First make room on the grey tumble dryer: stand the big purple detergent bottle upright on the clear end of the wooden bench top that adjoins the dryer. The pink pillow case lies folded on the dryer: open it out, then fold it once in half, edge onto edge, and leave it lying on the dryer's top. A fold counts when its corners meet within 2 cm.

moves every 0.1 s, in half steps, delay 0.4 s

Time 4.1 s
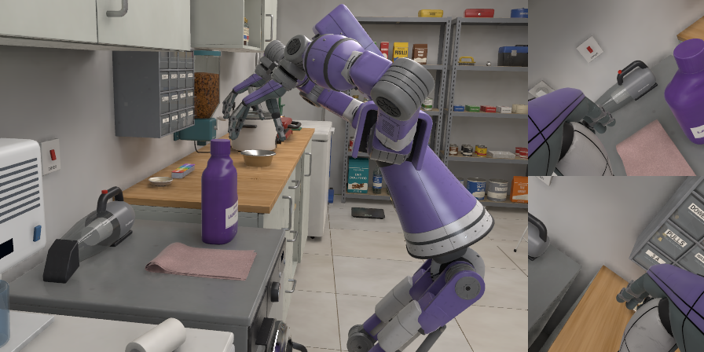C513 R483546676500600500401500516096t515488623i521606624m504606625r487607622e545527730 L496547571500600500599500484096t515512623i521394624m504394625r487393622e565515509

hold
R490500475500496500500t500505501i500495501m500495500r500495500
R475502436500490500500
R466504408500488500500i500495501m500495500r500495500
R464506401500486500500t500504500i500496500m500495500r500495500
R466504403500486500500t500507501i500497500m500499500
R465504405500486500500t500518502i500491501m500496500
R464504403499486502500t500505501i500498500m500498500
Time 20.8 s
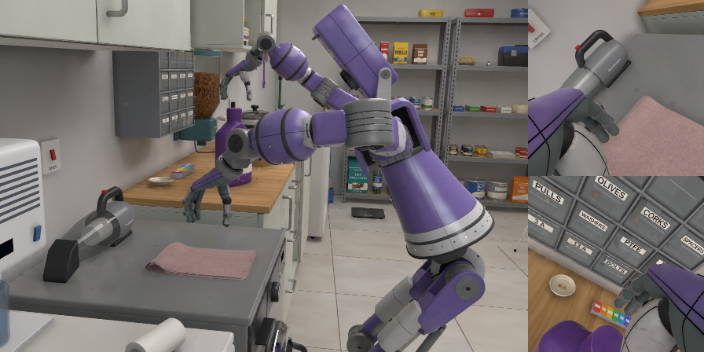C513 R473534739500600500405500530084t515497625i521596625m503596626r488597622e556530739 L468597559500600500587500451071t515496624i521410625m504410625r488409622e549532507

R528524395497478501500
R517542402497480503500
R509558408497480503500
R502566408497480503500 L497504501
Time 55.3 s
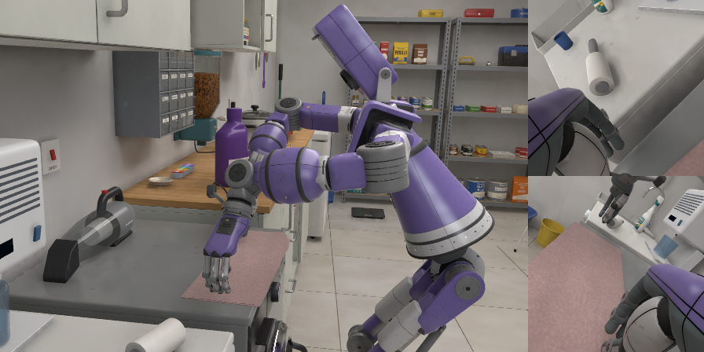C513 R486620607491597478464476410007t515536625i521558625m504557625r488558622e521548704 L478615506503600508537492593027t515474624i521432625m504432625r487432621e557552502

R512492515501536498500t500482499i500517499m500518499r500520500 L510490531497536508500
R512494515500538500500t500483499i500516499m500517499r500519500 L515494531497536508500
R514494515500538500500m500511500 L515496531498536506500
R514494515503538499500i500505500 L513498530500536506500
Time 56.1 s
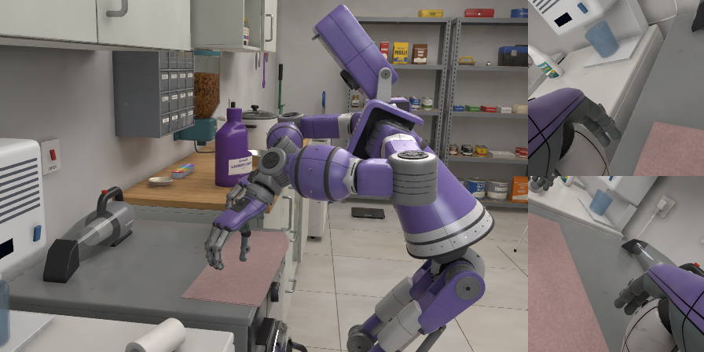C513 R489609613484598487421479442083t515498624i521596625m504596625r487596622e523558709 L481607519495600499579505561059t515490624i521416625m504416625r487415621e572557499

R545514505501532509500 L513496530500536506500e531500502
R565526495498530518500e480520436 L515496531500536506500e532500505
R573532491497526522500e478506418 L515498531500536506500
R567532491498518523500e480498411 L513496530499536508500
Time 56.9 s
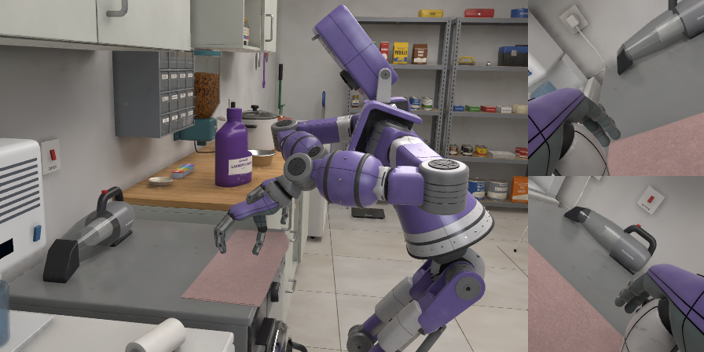C513 R504612617470595497405470491090t515494624i521599625m504599625r487600622e517563692 L487605533484599502598516508059t515490624i521416625m504416625r487415621e587561500

L522506539501536509500e521520507
R500500500 L532514549503536510500e525512507
L542522557505534510500
L548528563505530510500
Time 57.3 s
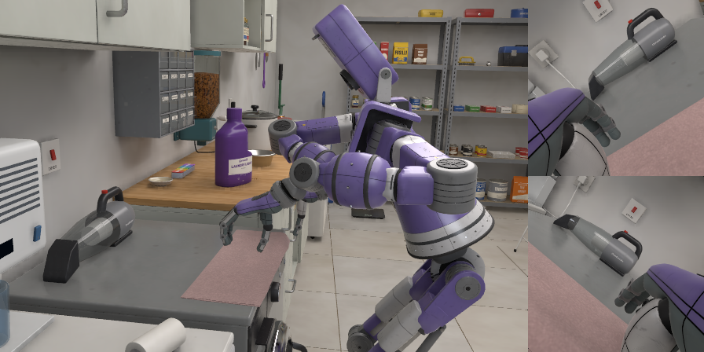C513 R512617616458590497410457496090t515494624i521599625m504599625r487600622e515562677 L490604540479598506596521481059t515490624i521416625m504416625r487415621e591560501

L545528558505526510500
L541526552506524508500e524518510
L534522543506520506500e520520509
L526516534504516506500
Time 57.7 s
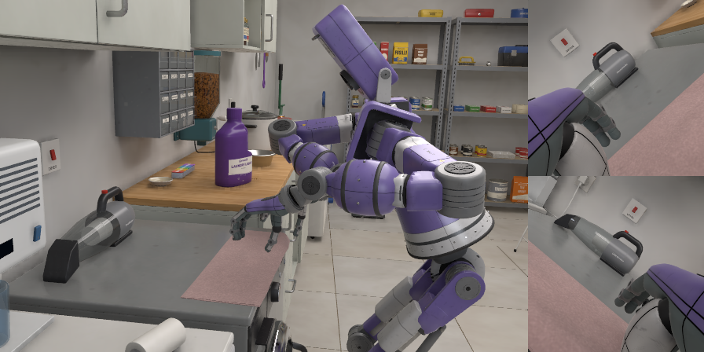C513 R512617616458591498409458495090t515494624i521599625m504599625r487600622e515562677 L496607550475596514586529457059t515490624i521416625m504416625r487415621e596563502

L515510518
hold
L500500500
hold
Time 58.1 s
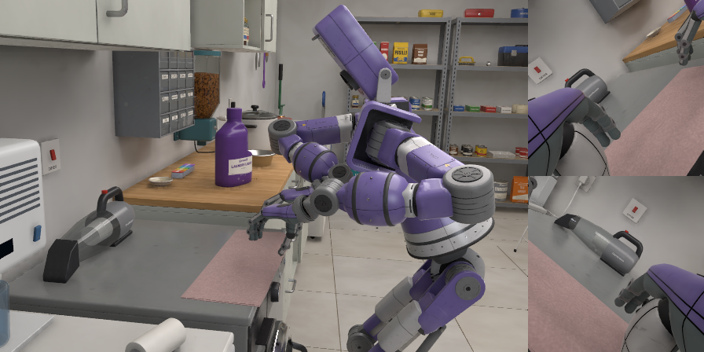C513 R512617616458591498409458495090t515494624i521599625m504599625r487600622e515562677 L505612562471593522575536444059t515490624i521416625m504416625r487415621e601565504

R500502500
R500514500e499496491
R500526500e499496485
R498530499e500496483
R498532499e500498481
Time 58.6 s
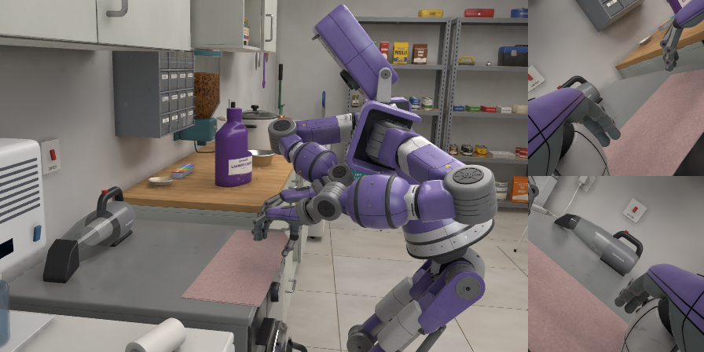C513 R512617616458591498409458495090t515494624i521599625m504599625r487600622e515562677 L507613564471593523572537442059t515490624i521416625m504416625r487415621e602566504

R497532501e500496481
R496530501e500496483
R489522502e499492489
R482516504e499490497
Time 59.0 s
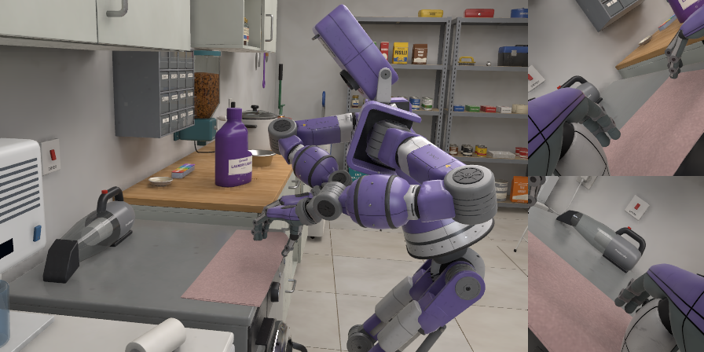C513 R512623616458591498409458495090t515494624i521599625m504599625r487600622e515561675 L507613564471593524572537442059t515490624i521416625m504416625r487415621e602566504

R478504503
R478494503
R484482503e502494520
R491474501e500496523
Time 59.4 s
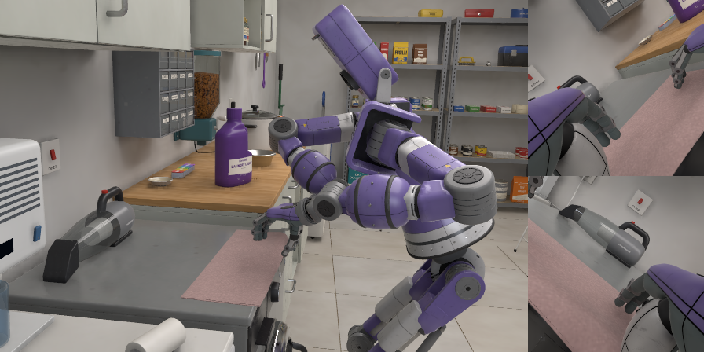C513 R510629616458591498409458495090t515494624i521599625m504599625r487600622e515560671 L507613564471593523572537442059t515490624i521416625m504416625r487415621e602566504

R496470501e500490517
R493468502
R489470502
R487474502
